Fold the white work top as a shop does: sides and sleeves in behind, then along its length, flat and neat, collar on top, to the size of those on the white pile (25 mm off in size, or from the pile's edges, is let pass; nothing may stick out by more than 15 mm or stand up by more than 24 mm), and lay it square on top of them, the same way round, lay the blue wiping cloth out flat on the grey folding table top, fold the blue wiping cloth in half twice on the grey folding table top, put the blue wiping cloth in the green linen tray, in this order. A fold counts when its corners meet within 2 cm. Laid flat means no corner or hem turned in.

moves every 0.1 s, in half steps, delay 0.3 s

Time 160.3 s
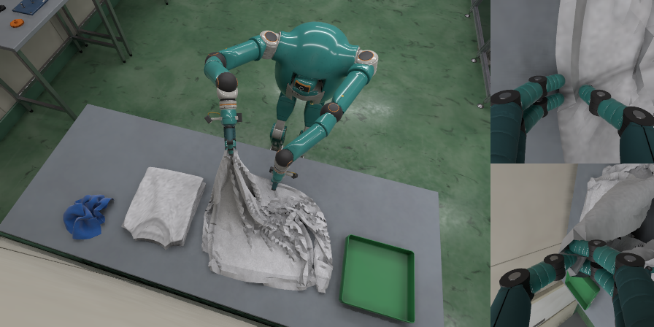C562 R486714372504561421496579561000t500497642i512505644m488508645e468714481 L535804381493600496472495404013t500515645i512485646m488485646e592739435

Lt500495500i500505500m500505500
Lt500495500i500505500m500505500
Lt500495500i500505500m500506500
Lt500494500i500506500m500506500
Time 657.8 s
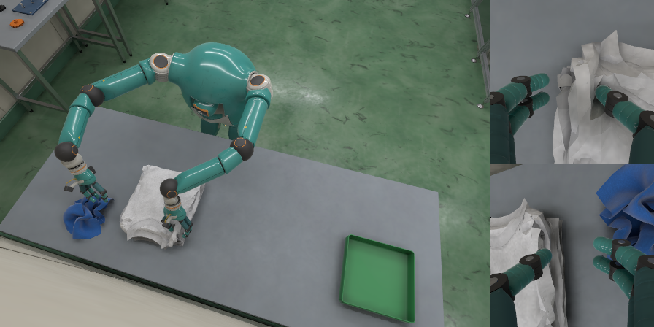C562 R349771351521588457410534527045t500469646i512531647m488531647e337728450 L430786321498591458405511529050t500534645i512467647m488467647e495728383

L504500499
L509498499
L509490499
L506480498t500499501
L503466498
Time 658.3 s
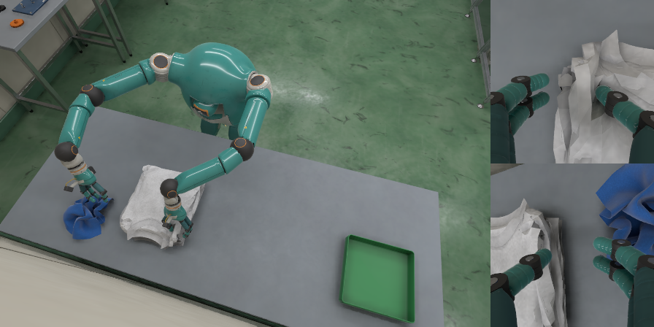C562 R349771351521588457410534527045t500469646i512531647m488531647e337728450 L431786321498591458405511529050t500534645i512467647m488467647e496728383

L503462498
L513476491
L524498486t500500499
R500500500 L521518488
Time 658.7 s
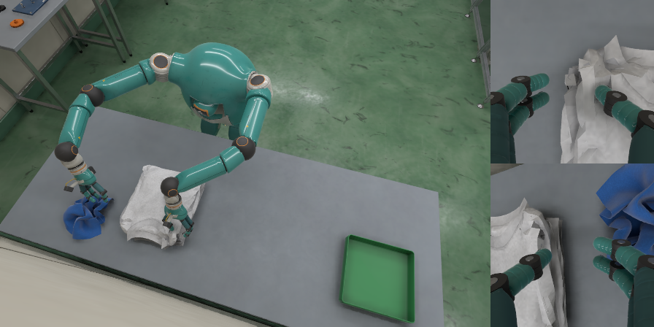C562 R349771351521588457410534527045t500469646i512531647m488531647e337728450 L432781320498591458405511529049t500534646i512467647m488467647e497726383

L509528496
L503534501499500498500t500501500
L502530499t500500501m500501500
L501512502t500500501
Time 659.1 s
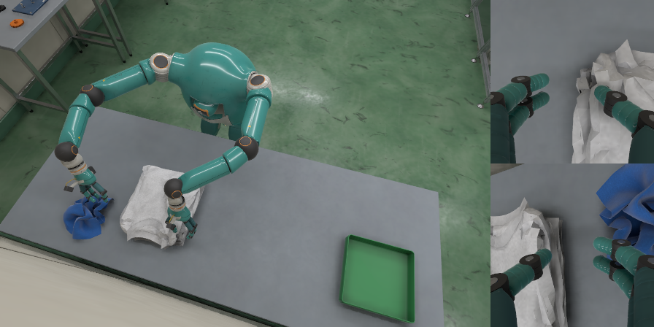C562 R349771351521588457410534527045t500469646i512531647m488531647e337728450 L436781318498591459405511529049t500533645i512467647m488467647e500725382

L501488502t500499500
L499462503t500498499i500501500m500501500
L497446507i500501500
L497448507t500496499i500503500m500503499
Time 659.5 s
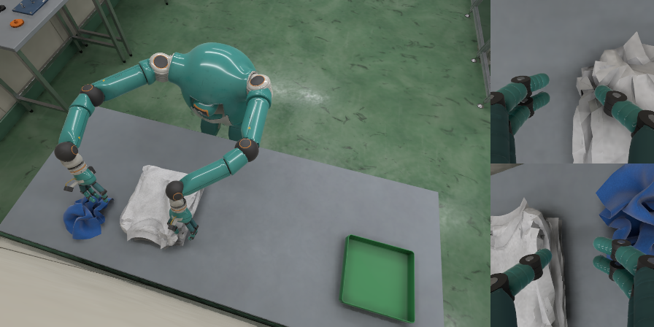C562 R349771351521588457410534527045t500469646i512531647m488531647e337728450 L436785318499591458405512529049t500534646i512467647m488468647e500728382

L499462506t500500501i500501500m500501500
L501482502t500501500i500501500m500501500
L500492500t500501500
hold
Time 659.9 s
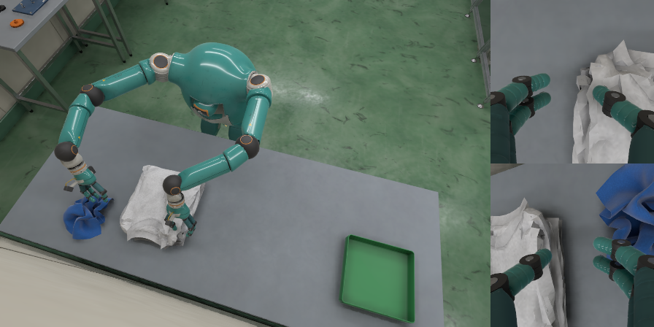C562 R349771351521588457410534527045t500469646i512531647m488531647e337728450 L436775319499591458405512529044t500531645i512469647m488469646e501723382

hold
R507498503500506500500t500501500i500499500m500499500 L497500507501494504500
R514496507498514501500t500503500i500496500m500496500 L494496516501486512500t500495499i500504499m500504499
R522494514497522502500t500507499i500495499m500495499 L492492527500478517500t500497500i500503500m500503500
